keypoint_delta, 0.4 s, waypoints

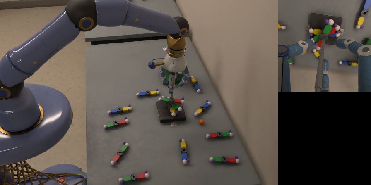R 129 739 816, 0 100 -4, 24 4 97, 52, tips 0 -34 146, 29 17 146, -30 17 147. Base. Camera 1675, 0 69 72, 100 0 0

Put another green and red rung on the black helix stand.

R498498488499500496501501505t500501500i500500500m500500500 B500500500
